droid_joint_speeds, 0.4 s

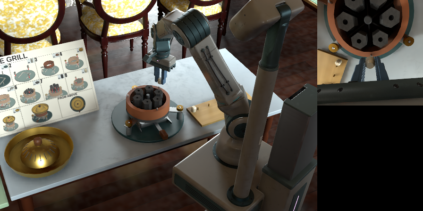R joints -44 28 -60 116 31 54 46, 486 -35 151, -1 0 -100, 98 20 -1, 20. Torso joints 481. Base. Camera -562 1066 1259, 53 -56 -63, -71 -71 3

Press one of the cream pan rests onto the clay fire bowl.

[0.04, 0.04, 0.05, 0.01, 0.04, -0.04, -0.03, 1.00, 0.000, 0.000, 0.000, 0.000]
